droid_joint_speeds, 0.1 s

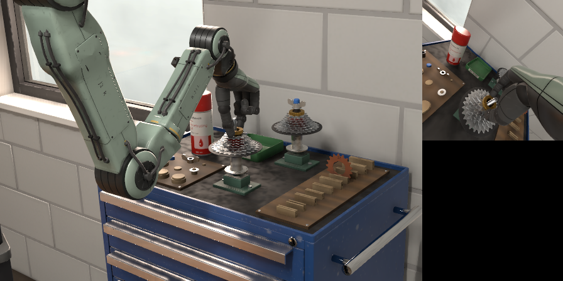R joints -26 13 119 3 -95 -3, 548 257 149, 0 0 -100, 87 50 1, 20, tips 16 29 149, 22 83 150, 8 53 84, -14 49 75. Torso joints 820. Base. Camera -190 -1109 656, 42 85 -33, 89 -45 -5

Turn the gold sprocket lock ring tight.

[0.00, 0.00, -0.01, 0.00, 0.00, 0.00, 0.81, 0.008, -0.027, -0.002, 0.000, 0.033, -0.002, 0.000, 0.000, 0.000, 0.000, 0.000, 0.000, 0.000, 0.000, 0.000, 0.00]
